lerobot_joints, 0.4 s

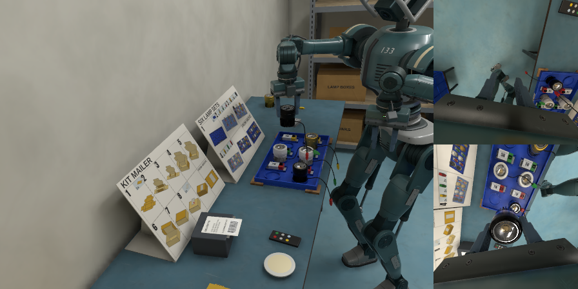R joints 96 4 -83 71 -86 99 -17, 491 37 1087, 0 0 -100, -100 9 0, 58. L joints 71 85 -58 132 -83 101 92, 310 335 1057, 0 0 -100, 70 -71 0, 39. Torso joints 438. Base. Camera 968 1135 1605, -16 -87 -47, -97 23 -10
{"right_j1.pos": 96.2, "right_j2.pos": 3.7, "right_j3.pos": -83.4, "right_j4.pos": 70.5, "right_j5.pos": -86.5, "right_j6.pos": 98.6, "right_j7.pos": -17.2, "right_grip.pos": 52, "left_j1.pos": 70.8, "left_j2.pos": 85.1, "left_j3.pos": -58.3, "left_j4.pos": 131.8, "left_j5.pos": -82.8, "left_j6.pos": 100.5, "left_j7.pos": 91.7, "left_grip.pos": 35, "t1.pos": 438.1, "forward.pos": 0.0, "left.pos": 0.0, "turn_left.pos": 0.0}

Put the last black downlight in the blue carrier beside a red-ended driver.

{"right_j1.pos": 96.1, "right_j2.pos": 0.1, "right_j3.pos": -83.7, "right_j4.pos": 67.7, "right_j5.pos": -86.8, "right_j6.pos": 98.0, "right_j7.pos": -16.6, "right_grip.pos": 47, "left_j1.pos": 70.8, "left_j2.pos": 85.1, "left_j3.pos": -58.3, "left_j4.pos": 131.8, "left_j5.pos": -82.8, "left_j6.pos": 100.5, "left_j7.pos": 91.7, "left_grip.pos": 35, "t1.pos": 438.1, "forward.pos": 0.2, "left.pos": -0.1, "turn_left.pos": 0.0}
